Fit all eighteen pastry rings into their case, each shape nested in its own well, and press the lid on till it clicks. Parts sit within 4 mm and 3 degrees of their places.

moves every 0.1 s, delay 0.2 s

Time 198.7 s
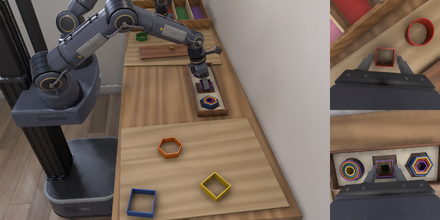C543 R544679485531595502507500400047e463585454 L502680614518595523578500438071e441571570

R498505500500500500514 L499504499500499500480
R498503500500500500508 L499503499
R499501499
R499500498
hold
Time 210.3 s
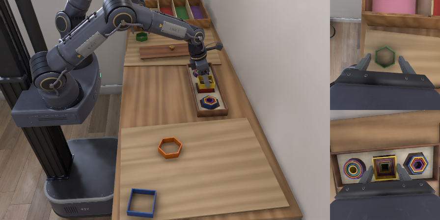C543 R544675485530595501506499400065e462583454 L464676608499591542600500502080e434561545

R499500499500501500500 L499501500
R499501500 L500503500
R499502500 L501504500
R499503500 L501503500
R499503499 L500502500
R499503500 L499502500
R499503500 L499503500
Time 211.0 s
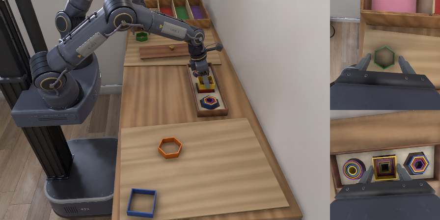C543 R544676485530595501506499400065e463584455 L465677608499591542600500502080e436562545

R499504500 L499503500
R499504500501499500500 L500503500
R499505500 L500503500
R499505500 L500503500
R499506500 L499503499
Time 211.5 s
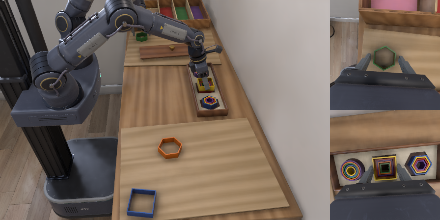C543 R544678486530595502506500400065e463585455 L465679608499591542600500502080e437563546

R499505499500500500514 L499503499500500500480
R499504499500500500508 L498503499
hold
hold
L499499500
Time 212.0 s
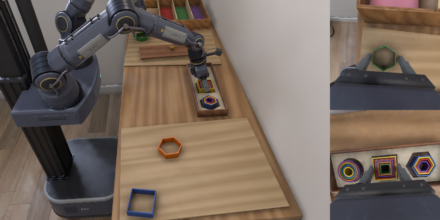C543 R544681486530595502506500400065e464586455 L465681608499591542600500502080e439564546

hold
hold
hold
hold
R499487499 L500486498
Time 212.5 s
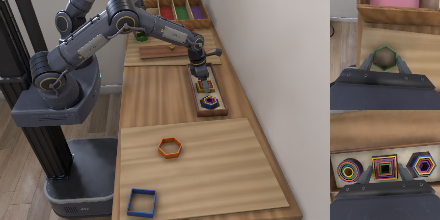C543 R544681486530595502506500400073e464586455 L465681608499591542600500502065e439564546

R497474496 L501473495500501500500
R492466486 L508467483500506500500
R486470474500501500516 L515473470500511500500
R482481461500502500500 L522483458500516500500
R479495454500502500500 L523493453500519500500
